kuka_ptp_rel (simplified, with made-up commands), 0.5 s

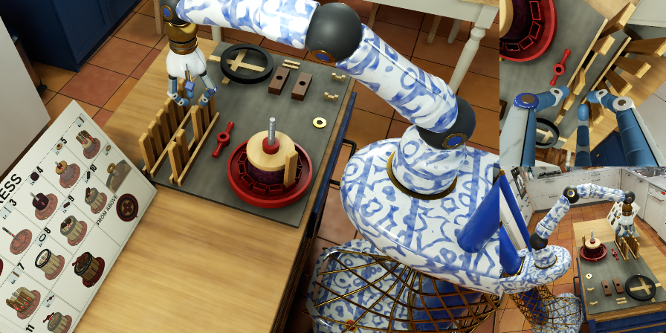R joints -26 46 -40 68 29 76 -13, 622 44 172, 0 0 -100, 100 2 0, 26, tips 0 -32 147, 13 8 146, -13 8 146. Torso joints 595. Base. Camera 205 748 938, 22 -58 -79, -94 -35 0

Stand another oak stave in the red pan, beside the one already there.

PTP_REL {A1 -0.51, A2 1.13, A3 -0.02, A4 1.78, A5 0.96, A6 -2.31, A7 -0.14}
GRIP(26.0)
